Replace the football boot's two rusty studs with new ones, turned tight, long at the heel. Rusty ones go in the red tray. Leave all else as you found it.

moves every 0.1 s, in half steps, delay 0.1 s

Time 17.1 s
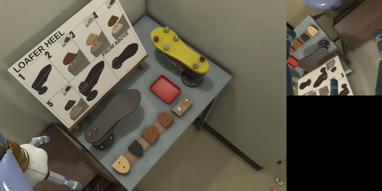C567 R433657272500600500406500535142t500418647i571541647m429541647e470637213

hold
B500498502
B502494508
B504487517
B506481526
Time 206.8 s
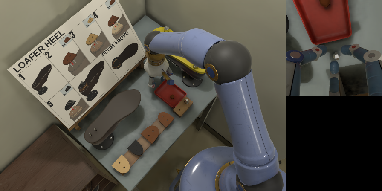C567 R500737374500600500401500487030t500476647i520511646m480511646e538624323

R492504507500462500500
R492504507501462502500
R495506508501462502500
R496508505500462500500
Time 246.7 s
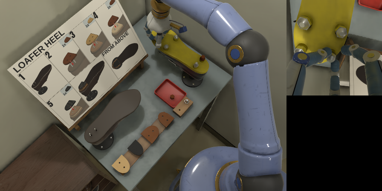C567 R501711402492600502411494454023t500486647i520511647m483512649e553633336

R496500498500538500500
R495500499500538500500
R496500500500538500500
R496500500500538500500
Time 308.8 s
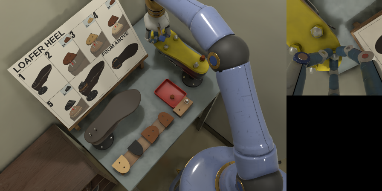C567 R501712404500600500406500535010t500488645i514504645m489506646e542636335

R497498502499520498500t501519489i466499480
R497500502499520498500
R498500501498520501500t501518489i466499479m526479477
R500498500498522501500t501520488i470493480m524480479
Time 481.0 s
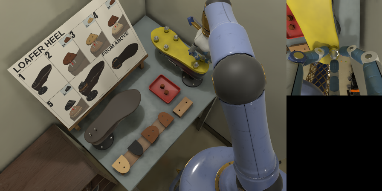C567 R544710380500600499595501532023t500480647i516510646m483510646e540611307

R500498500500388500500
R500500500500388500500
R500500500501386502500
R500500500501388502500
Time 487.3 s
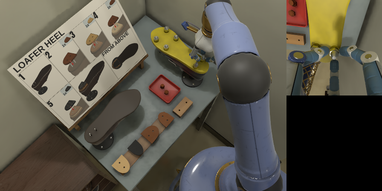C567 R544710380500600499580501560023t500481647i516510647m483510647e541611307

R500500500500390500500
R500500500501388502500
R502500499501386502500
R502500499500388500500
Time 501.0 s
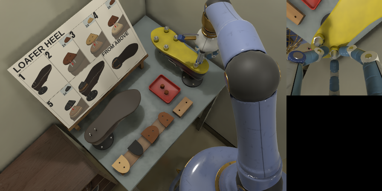C567 R544710380500600500532500595023t500480647i516509646m483510646e545610308

R500500500500388500500
R501498502500388500500
R501498502501388502500
R500504500501402502500
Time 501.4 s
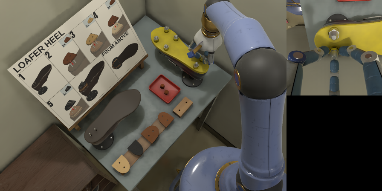C567 R544710381500600500453500588023t500480647i516509646m483510646e550610308

R500512500500432500500
R500512500500460500500
R500506500500482500500
hold
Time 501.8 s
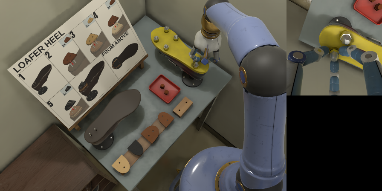C567 R544712381499600500426500567023t500480647i516509646m483510646e551610309

hold
hold
R500500500t500505500i496498500m504497500
hold
Rt500505500
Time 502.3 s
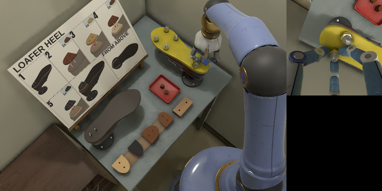C567 R544712381499600500425500567019t500482647i515508646m485509646e551610309

Rt500505500i500501500m504498500
Rt500501500m504498500
Rt500503499i497498499m502499499
Rt500506497i491494496m507496496
Rt500509495i488493494m509494494
R500500500500508500500i490494495
R500500500500524500500t500508496
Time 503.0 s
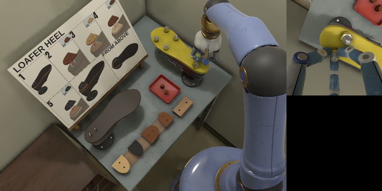C567 R544712381500600500426500567013t500486647i513507646m488507646e551610310

R500498500500538500500
R500498500500544500500e484502496
R500498500500546500500
R499500498500548500500i489497495m507493496
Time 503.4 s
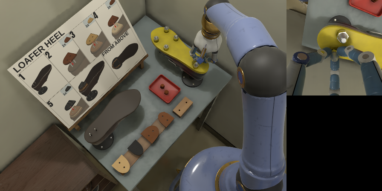C567 R544712381499600500446500584013t500486647i514506646m489508646e548610309

R499500498500550500500i487497494m507492495
R499500498500548500500t500509496
R497500499499548498500t500510495i485496493m509490494
R497500499499548498500t500511495i483496492m510489493
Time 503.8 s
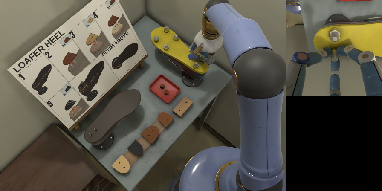C567 R544712380500600500478500598013t500486647i515505646m490509646e546611309

R497500499500542500500i483497492m509488493
R500500500500490500500
hold
Ri482498492m508487493
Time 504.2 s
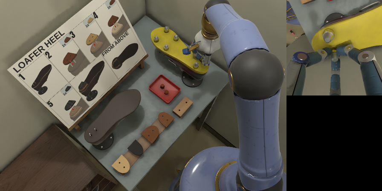C567 R544712380500600500488500599012t500486647i514506646m490509646e546611309

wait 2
Rt501514493i479495489m512486490
Rt501522487i469489479m522480481
Rt501528482i463486471m528477473
R500500500500502500500
R500498500500506500500t501527482m528476473
R498498501500512500500t501527482
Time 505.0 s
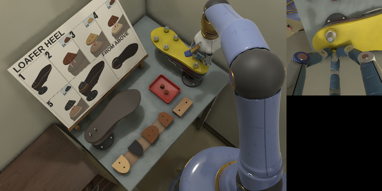C567 R544712380500600500487500599009t500487646i511505645m491508645e546611309

R498498501500516500500t501527481i466488473
R498498501500516500500
R498498501500516500500t501527481m526475473
R498498501501516497500
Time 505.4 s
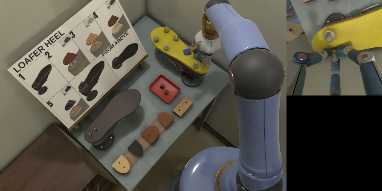C567 R544712380500600500495500600009t500487646i512504645m491509645e546611309

R500500500500500500500t501527482i465489473m525473473
hold
hold
Rt501527482i464490473m524472474
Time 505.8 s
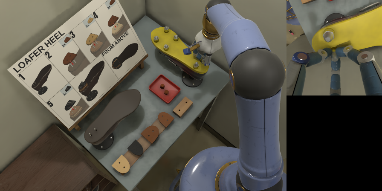C567 R544712380499600500497500600009t500487646i512504645m491509645e546611309

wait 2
R498500501499504498500t501527482i464491473m524471473
R500500500499510498500t501527482
R499500498499514498500t501527482m523471473
R499500498499514498500t501527482m523470473
R500500500500498500500t501527482i463492472
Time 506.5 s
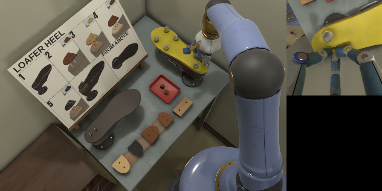C567 R544712380499600500502500600010t500487646i512504645m491509645e546611309

Rt502527482
Rt502527482m522469473
Rt502527482
Rt502527482i463493473
Rt501519489i473493483m516477484
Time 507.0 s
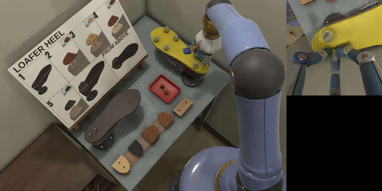C567 R544712380498600500499500600010t500486646i513504645m491509645e546611309

Rt500505498i493499497m504494497
Rt500499500i501500500m499500500
Rt500499500i501501500m499500500
Rt500498500i502502500m498500500
Rt500498500i502502500m498500500
Rt500493499i506505500m492502500
Rt500489499i508507500m487503500
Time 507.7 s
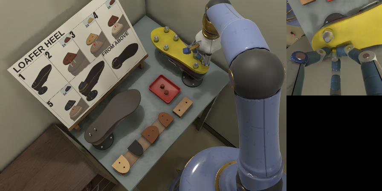C567 R544712380499600500500500600016t500483647i515505646m489511646e546611309

Rt500492500i506506501
Ri504504501m493502501
R500496500i502502501m498501501
R500486500m500500501
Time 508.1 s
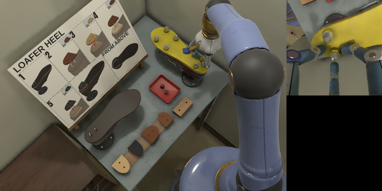C567 R544712380499600500500500600035t500474646i522512646m477513646e546611309

R500474500
R500462500i500501500
R501456497
R500452493
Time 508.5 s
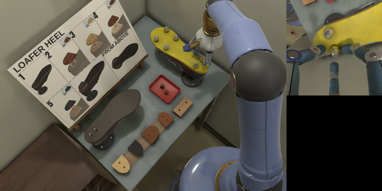C567 R544706380499600500500500600036t500474646i522513647m478513647e547609306

R500452484499500498500
R501450474
R503454463
R504462453
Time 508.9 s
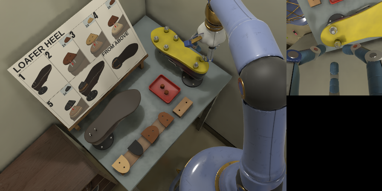C567 R544696376499600500500500600036t500474646i522513647m478513647e550605298

R504468446
R504472446
R504474446499500498500
R504476449
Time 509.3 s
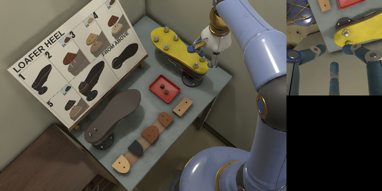C567 R545689365500600500500500600036t500474646i522513647m478513647e556600287

R503476451
R503478456
R505482462
R503484470
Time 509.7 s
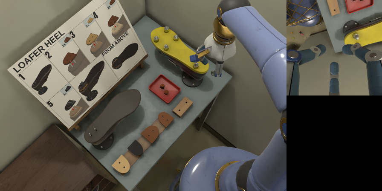C567 R546685355500600500500500600036t500474646i522513647m478513647e562598278

R501488478499500498500
R500494488
hold
hold
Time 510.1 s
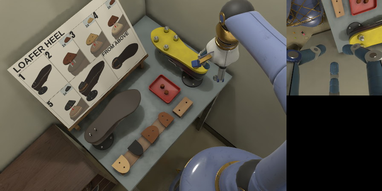C567 R546683351501600500500500600036t500474646i522513647m478513647e564598275

hold
hold
hold
hold
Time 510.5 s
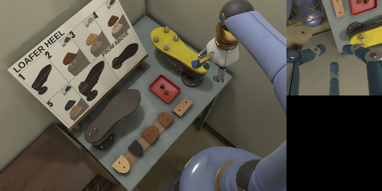C567 R546683351501600500500500600036t500474646i522513647m478513647e564598275

hold
hold
hold
hold
